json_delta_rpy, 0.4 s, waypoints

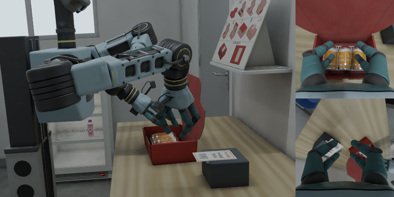R 387 -293 175, 7 32 -95, -76 63 16, 30, tips 19 -24 131, 19 22 130, -19 22 130, -19 -22 130. L 376 9 127, 77 3 -64, 5 -100 1, 53, tips 19 35 131, 19 -34 131, -19 -35 131, -19 34 131. Base. Camera 263 -1207 433, 5 98 -18, 100 -6 -5

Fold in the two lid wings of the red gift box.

{"right": {"position": {"x": 54.2, "y": 78.7, "z": 30.2}, "rotation": {"roll": -1.6, "pitch": -7.4, "yaw": 23.5}, "grip": 0.31, "thumb": {"thumb_x": 0.0, "thumb_y": -1.7, "thumb_z": -0.1}, "index": {"index_x": 0.0, "index_y": 4.0, "index_z": 1.0}, "middle": {"middle_x": 0.0, "middle_y": 4.0, "middle_z": 1.0}, "ring": {"ring_x": 0.0, "ring_y": -4.0, "ring_z": 1.0}}, "left": {"position": {"x": -16.6, "y": 33.0, "z": 67.3}, "rotation": {"roll": -10.0, "pitch": 10.6, "yaw": 19.2}, "grip": 0.49, "thumb": {"thumb_x": 0.0, "thumb_y": 0.4, "thumb_z": -0.1}, "index": {"index_x": 0.0, "index_y": -1.8, "index_z": 0.2}, "middle": {"middle_x": 0.0, "middle_y": -1.0, "middle_z": 0.0}, "ring": {"ring_x": 0.0, "ring_y": 1.8, "ring_z": 0.0}}, "base": {"forward": 0.0, "left": 0.1, "turn_left": 0.0}}
